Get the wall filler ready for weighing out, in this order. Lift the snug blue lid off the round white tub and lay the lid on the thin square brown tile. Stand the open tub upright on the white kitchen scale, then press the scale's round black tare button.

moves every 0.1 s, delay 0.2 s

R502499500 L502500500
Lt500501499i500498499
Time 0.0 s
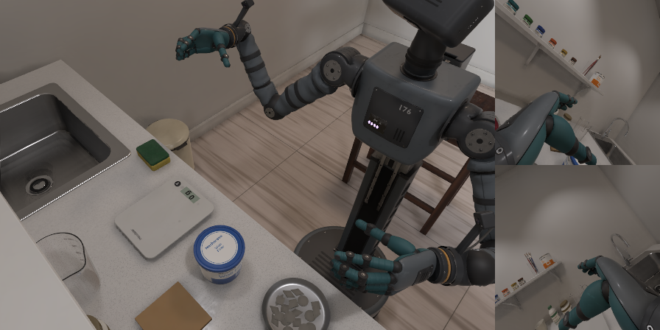C550 R477632453503508400408462494096t515488623i521606624m504606625r487607622l472604602e527693478 L550644329416507553552534578096t515512623i521394624m504394625r487393622l472396602e648691350

Lt500508497i500491496m500495498r500498499
Lt499515492i500484491m500490494r500492495l499495497
Lt501520487i500479485m500482487r500485490l499489492
Lt501516487i500484488m500482486r500483488l498483485
Lt500509491i500490490l499487488
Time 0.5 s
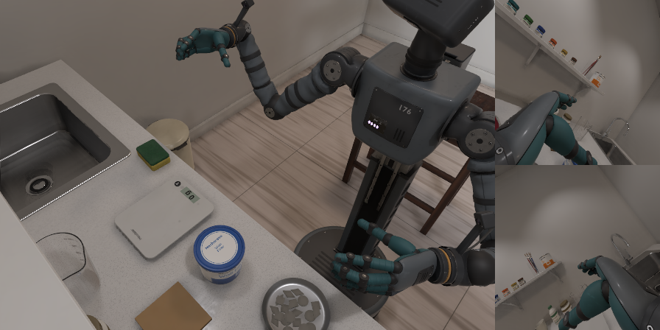C550 R477632452503508400408462494096t515488623i521606624m504606625r487607622l472604602e527693478 L550644329416507553552534578096t515523618i521384620m504386621r487388618l471393600e648691350

Lt499505495m500493495r500492494
Lt499501498i500498497r500494495l499496495
Lm500499499l499497496
Rt500498499i500502499 Lr500498498
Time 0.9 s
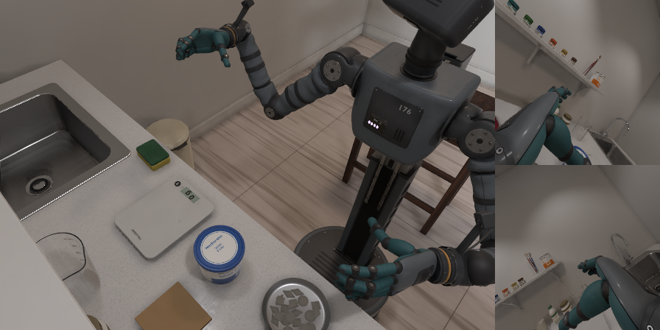C550 R477632452503508400408462494096t515488623i521606624m504606625r487607622l472604602e527692478 L550644329416507553552534578096t515536607i521370608m504370609r487372607l470378587e648691350

Rt500492497i500509496m500505498r500503499
Rt498485492i500517490m500514492r500510495l499505497
Rt499481487i500521485m500518487r500513491l499511492
Rt502484487i500517487m500517487r500519485l498517485
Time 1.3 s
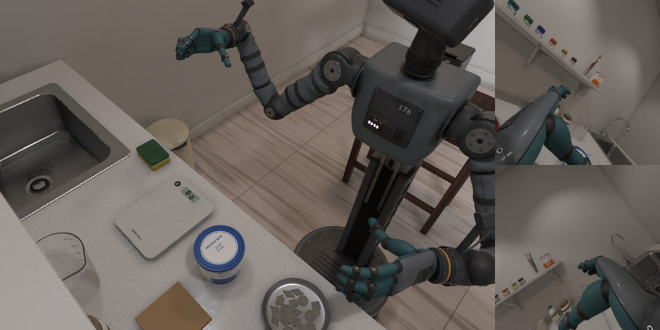C550 R477632452503508400408462494096t515483621i521609623m504609624r487609621l472605602e527692478 L550644329416507553552534578096t515536606i521370607m504370608r487369604l470377586e648691350

Rt502491491i500511490m500511491r500514489l499513488
Rt500496496i500504495m500506495r500509493
Ri500501498l499505494
Rr500502498
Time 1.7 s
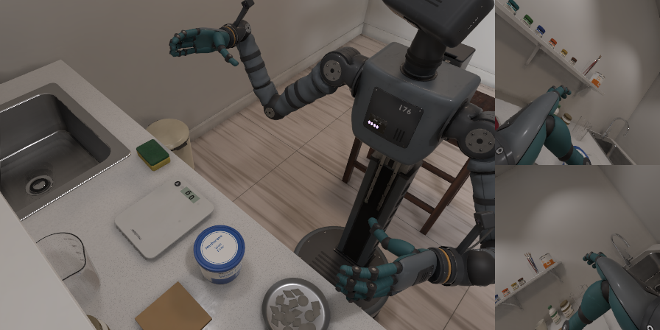C550 R477632452503508400408462494096t516464607i521630608m504629609r487629606l470621588e527692478 L550644329416507553552534578096t515536606i521370607m504370608r487369604l470377586e648691350

R501503500r500501499 L501502501
R501510500e500510499 L501509501e499509500
R502517501e500518500 L501517500e499518500
R502520501e500521500 L501521500e499521500
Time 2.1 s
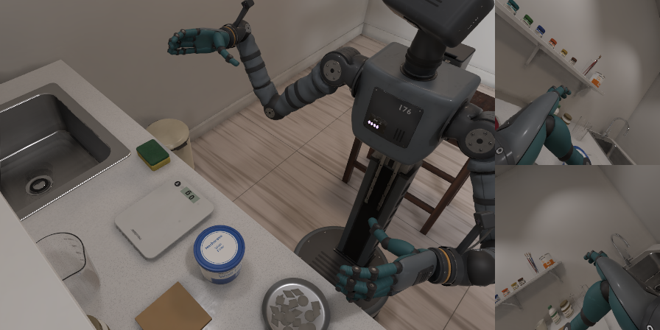C550 R477633452503508400408462494096t515463607i521630607m504631608r487631604l469625583e528694478 L550645329416507553552534578096t515536606i521370607m504370608r487369604l470377586e648693350

R501518500e499519500 L502518500e499520499
R501512500e498514501 L502512500e499514498
hold
hold
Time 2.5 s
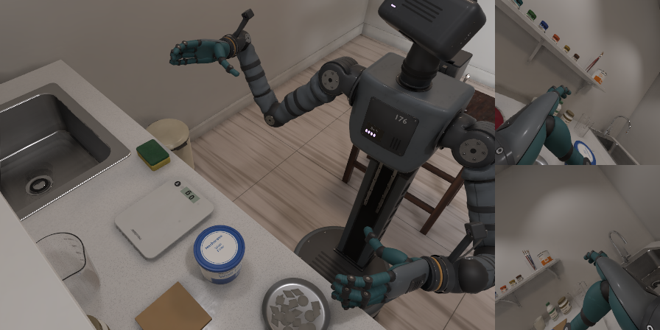C550 R477642452503508400408462494096t515463607i521630607m504631608r487631604l469625583e527702478 L550653329416507553552534578096t515536606i521370607m504370608r487369604l470377586e648701350

hold
R502500500
hold
R502500497t500501500i500499500r500497503l501498503 L500501501t500499501i500501501r500503503l501500500
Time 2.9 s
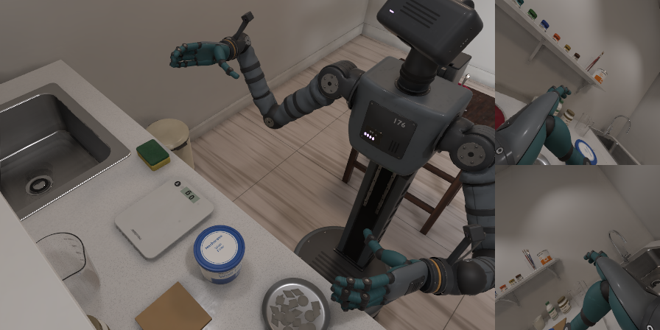C550 R477642453503508400408462494096t515463607i521630607m504631608r487631604l469625583e527702478 L550653329416507553552534578096t515536606i521370607m504370608r487369604l470377586e648701350

R502502491502499500500t500509506i500494504m500497502 L498503502t500491507i500505504m500503502
R503505483504499500500t500502502i500499501m500499501 L495505502501499498500t500498502i500501501m500501501
R504508473506499500500t500510506i500495503m500496501 L491507502501499497500t500490507i500506504m500504502
R504510464507498500500t500497498i500501500m500499501 L488509504501499497500t500503498i500499500m500500501
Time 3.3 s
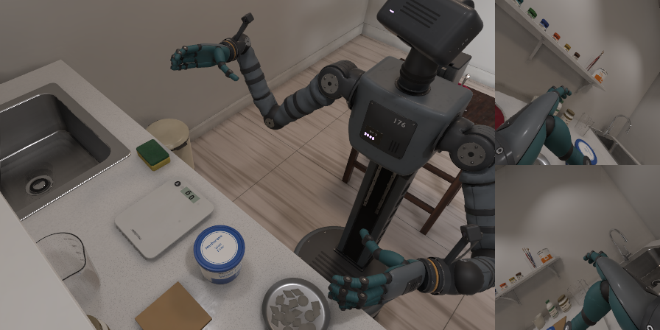C550 R477643448504511401408463492096t515468610i521626609m504629609r487628607l470623586e528703477 L549655329415508553552533579096t515531610i521373609m504372609r487372607l470377586e647701350

R503512458509497500500t500502502i500498502m500499501 L485512505501498496500t500498502i500502502m500501501
R502513455510497499500t500511507i500493504m500496503 L482514506501498495500t500505497i500498499
R501514455510497499500t500497499i500501500m500500501 L480516507502498495500
R500514455510497500500t500494496 L479517507502498494500
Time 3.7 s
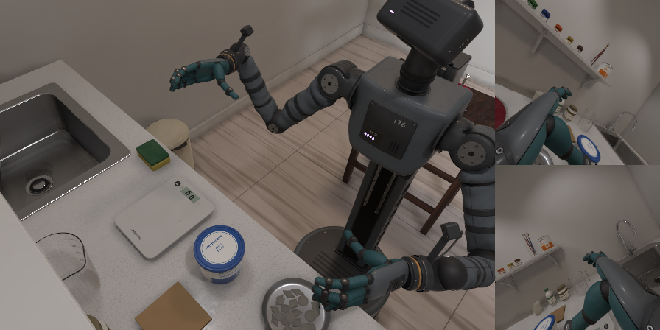C550 R479649430508524403408465483096t515473613i521623612m504626611r487628607l470623586e529705475 L541660331415512551552529580096t515530611i521375611m504373610r487372607l470377586e644702349

R499513455510497500500i500505497 L478517507502498494500
R501513455511497499500 L478518507502498494500
R504514455511498499500t500499499e489494490 L479518508501498494500
R507514455510498500500 L479517508501498494500
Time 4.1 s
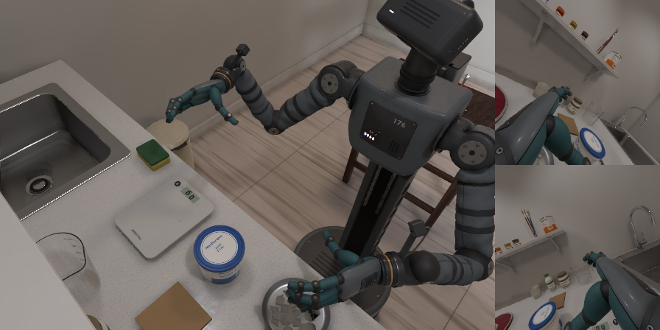C550 R479656410514539409409469473096t515467610i521627610m504627611r487628607l470623586e526703473 L531668334415518549552521583096t515533609i521373610m504373610r487372607l470377586e636704351

R510514456510497500500 L479518507502498494500
R512515457511497500500 L479518507502498494500
R513515456512497499500 L480518508502497494500
R512515456512497499500 L480518509502497493500
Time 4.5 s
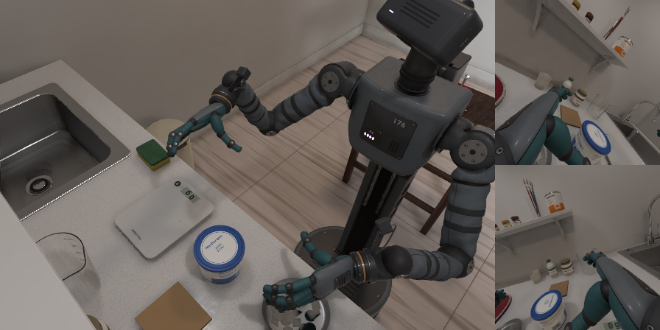C550 R483663390518553417410475464096t515467609i521627610m504627611r487628607l470623586e521700467 L521677337416525547552514585096t515533609i521373610m504373610r487372607l470377586e627706354

R509515456512497500500 L480518509502498493500
R508516455512497500500 L480518508502498494500
R507516455512497499500 L482517507502498495500e485498502
R506515456513497499500 L485514507501498495500e490495495
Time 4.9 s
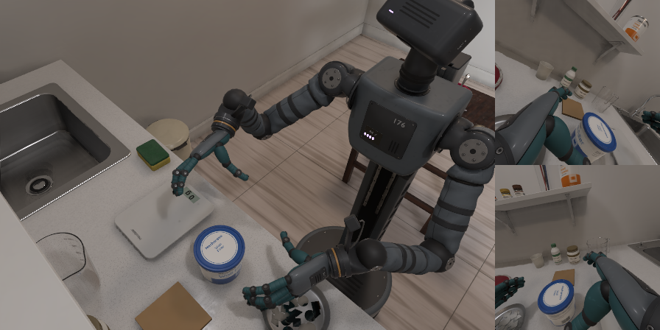C550 R487671371523568430412483455096t515467609i521627610m504627611r487628607l470623586e515695456 L511685340417532545549506587096t515533609i521373610m504373610r487372607l470377586e618707358

R506513459512497500500 L488511505501498496500e492493493
R506510466510497500500 L491509504501499497500e493494495
R504507476507498500500 L494507504500499497500e494496498
R503504486504499500500 L497504504e494498500
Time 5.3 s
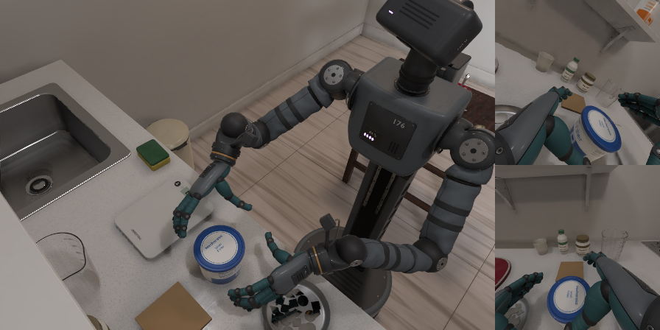C550 R490678354527579444415492448096t515467609i521627610m504627611r487628607l470623586e512689440 L505691342418536544548501588096t515533609i521373610m504373610r487372607l470377586e615705356

R502502495502500500500 L499501502e496499501
R501500499
hold
hold
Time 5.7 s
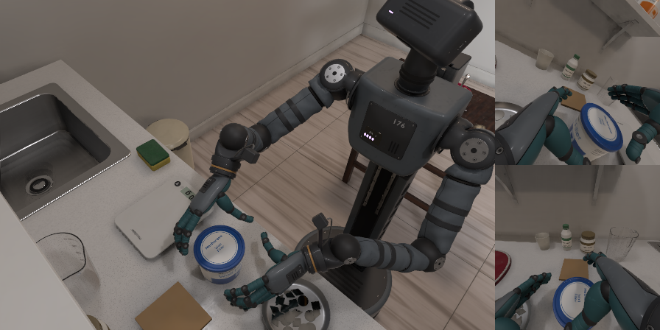C550 R490679350527581448415495447096t515467609i521627610m504627611r487628607l470623586e512687437 L503693343418538543547500588096t515533609i521373610m504373610r487372607l470377586e614705357

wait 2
R502499501 L502499500
hold
R502499501 L502499501
L502499501
hold
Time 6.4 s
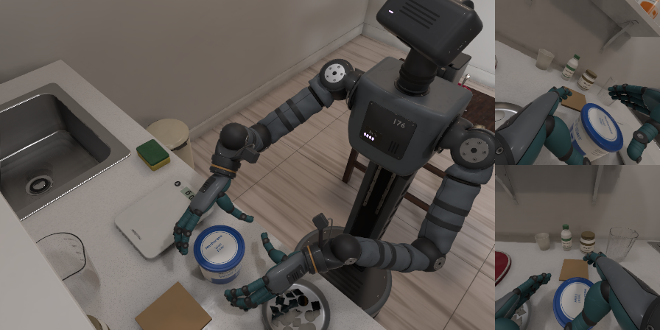C550 R490679350527581448415495447096t515467609i521627610m504627611r487628607l470623586e512687437 L504693343418538543547500588096t515533609i521373610m504373610r487372607l470377586e614705357

hold
R501503500501499500500 L497502503e497497497
R502508500502498501500 L492506506e496496495
R502513499504498502500 L488510509e493495496
R501516499505497503500 L484512511e490495499
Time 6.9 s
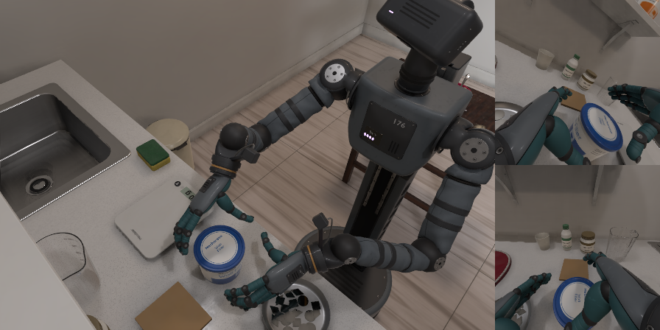C550 R490680350527582449416495446096t515467609i521627610m504627611r487628607l470623586e513687437 L502693344418537543547501588096t515533609i521373610m504373610r487372607l470377586e614705356

R501517499505496503500 L483513512
R501517499505497502500 L483514512
R502515499504497502500 L485511511
R502511499503497502500 L489508508
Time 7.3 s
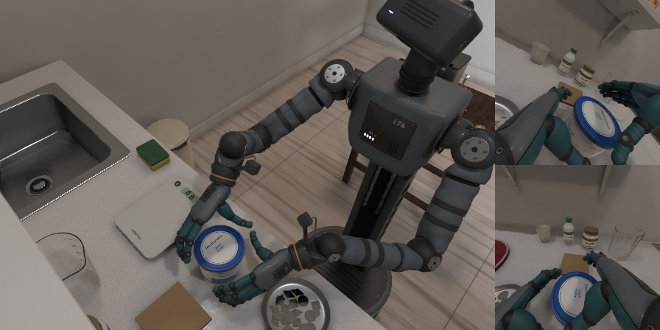C550 R490688349526586456419496442096t515467609i521627610m504627611r487628607l470623586e513688437 L495699348418537544547500588096t515533609i521373610m504373610r487372607l470377586e609704358

R502506500 L495505505500500500500
hold
L501499500
hold
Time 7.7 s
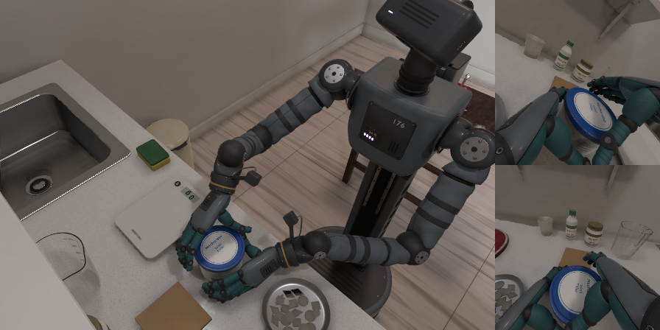C550 R491692349526588460420496440096t515467609i521627610m504627611r487628607l470623586e513689437 L490703351418538544547500588096t515533609i521373610m504373610r487372607l470377586e606704361

Rt500501502i500498502m500498502r500498502l501499502 Lt500499501i500502501m500501501r500502502l501502502
Rt500505504i500495504m500495504r500494504l501496505 Lt500494504i500505504m500504504r500506504l501505505
Ri500494504m500494504r500494504l501495505 Lm500504504r500506504l501505505
Ri500494504m500494504r500495504l501495505 Li500504504m500505504r500505504l501505505
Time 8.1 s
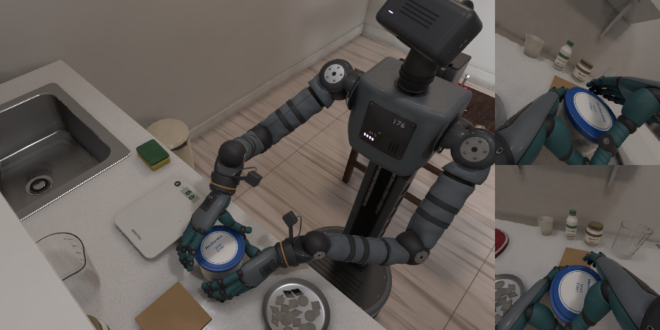C550 R491692349526588460420496440096t515468611i521625612m504625613r487625609l471621588e513689437 L490702351418538544547500588096t515532611i521375611m504374612r487374609l471381591e606704361

Rt500498498i500496504m500495504r500496503l501496504 Li500505504m500505504r500504503l500505504
R501500500i500497503m500496504r500496503 Li500505504m500505504r500504503l500505504
Ri500495504m500495504r500495503l500495504 Lt500499501i500506504m500505504r500505503l500505503
Ri500493504m500494503r500496503l500495504 Li500506504m500505504r500504503l500505503
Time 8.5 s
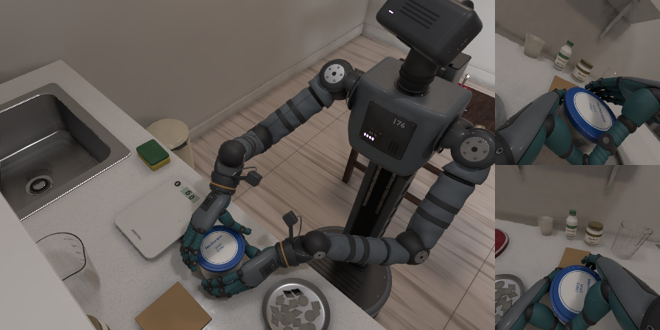C550 R491692349526588460420496440096t515468611i521619617m504618618r487619614l472615594e513689437 L490702351418538544547500588096t515528613i521382617m504381617r487381614l472389597e606704361

Ri500493504m500494503r500496503l500495504 Li500506504m500506504r500504503l500505504
Ri500493504m500494503r500496503l500495504 Lt500498501i500506503m500506503r500504503l500504504
Ri500499500r500495503 Lt500496503i500507504m500506503r500505503
Rm500495503r500495503l500494504 Lt500496503i500502501m500506503r500505503l500504502
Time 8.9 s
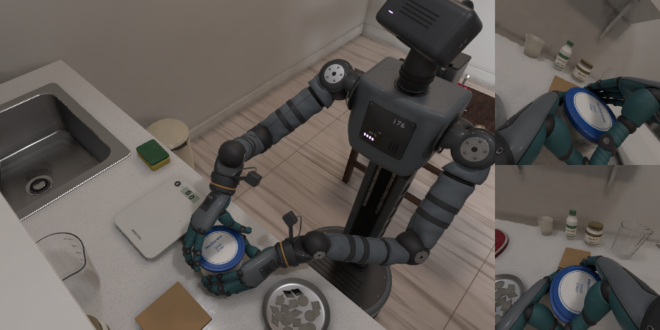C550 R490692349526588460420496440096t515467610i521613621m504611623r488614618l472609599e513689437 L490702351418538544547500588096t515526615i521388621m504388622r488386618l472395602e606704360

Rm500496502r500495503l500494504 Lt500496503m500505502r500505503l500504502
Rm500495501r500495502 Lt500495502m500505501r500505502l500505502
Ri500501499m500495500r500494501l500497502 Lt500495502m500505500r500506501l500505503
Rt500503502i500499500m500499500r500497500l500501499 Lt500494503m500505500r500505500l499505502
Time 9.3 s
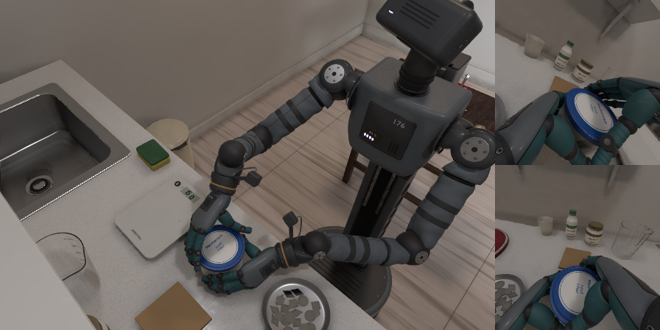C550 R491692349526588460420496440096t515467610i521612620m504606625r488607621l472602604e513689437 L490702351418538544547500588096t515520619i521390622m504395625r488392621l473404606e606704360

Rt501517509i500491503m500495501 Lm500505500r500505500l499505502
Rt501531514i500482505m500489501r500501500 Lt500497502m500501500r500505500l500505501
Rt502539512i499478505m500486501 Lt500496502r500505500l500503501
Rt502533508i499479504m500487501 Lt501487503i500508503m500504501r500501500l500491496
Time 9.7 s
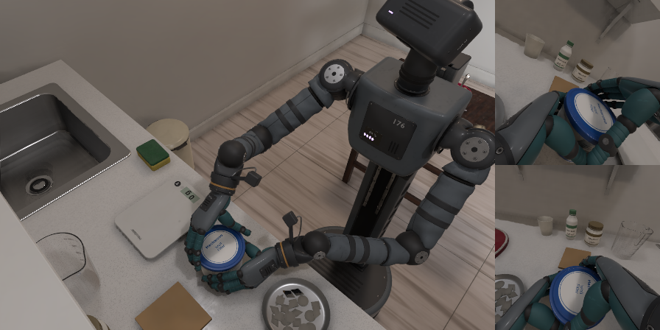C550 R490692349526588460420496440096t516479618i521608621m504603625r488604622l472600605e513688437 L490702351418538544547500588096t515515622i521390622m504399625r488400621l472409609e606704360

Rt501540506i499471507m500479499r500494500l500496502 Lt501467504i500518505m500510501r500502501
Rr500493500 Lt502451501i499526505m500516500r500505501l500494497
Rt499539505i499468507m501478499r500494500l500496502 Li499526505m500517500r500509501l500499500
Rr501493501l501499500 Li500524504m500518500l500495498
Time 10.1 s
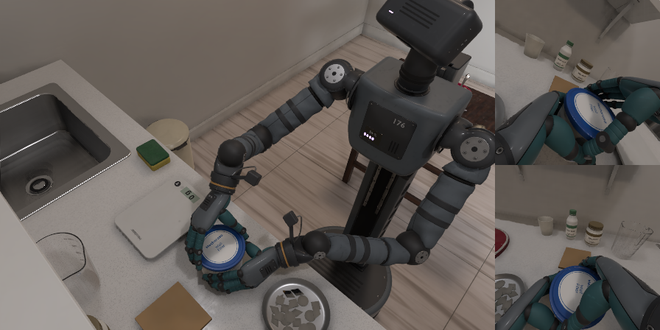C550 R491692349526588460421496439096t517482620i522609622m503603625r487602621l472598606e513688437 L490702351418538544548500588096t515509623i521394623m504398625r488400622l472401605e606704360

R502501499501501501500 Li500523504r500509501
Ll500501501
R502501499t496539504m502478499r501493501l502501500
hold
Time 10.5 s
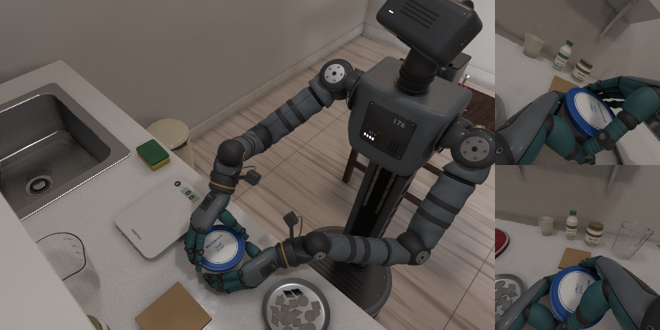C550 R490692349527588461421497439096t518481620i523610622m503603625r487601621l471597606e513688437 L490702351419538544548501588096t515509623i521395623m504398625r487400621l473398604e606704360

R502501499t494538504m503477499
R502500499 L501499501
R501499499
R501497499t493537504i496466506l501501500
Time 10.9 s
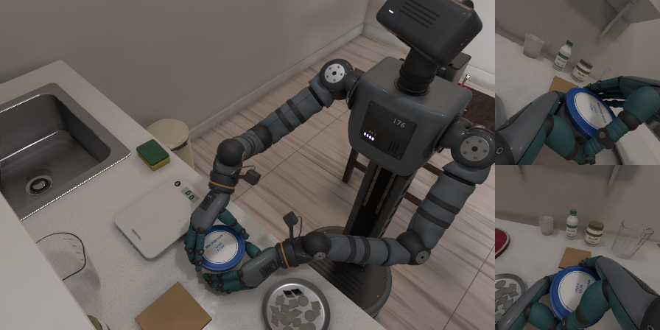C550 R491691350528588461421498439096t518481621i523611622m503604625r487602621l472598606e513688437 L490702351419538544548501588096t515508623i521395623m504398625r487400621l472401605e606704360

R502496499
R502494499t492537504l501499500 Lm500519500r501510501
R502493500l501497501 L501500501
R502491500
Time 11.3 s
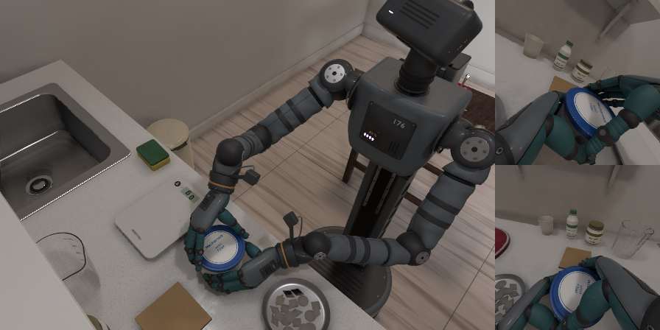C550 R491691349528588462421499439096t516481620i522610622m503604625r487602621l472599605e513687436 L490702351418537544548501588096t515508623i521395623m504398625r488400621l472401605e606704360

R502488500t493536505r502492502l501499500
R502486500
R502482500t492535504i497471505m504478499r502493501l502502499
R503479501t501540503i499477504m502485499r500496500l500503499 Lt507458500i498522504m497520500r499511502
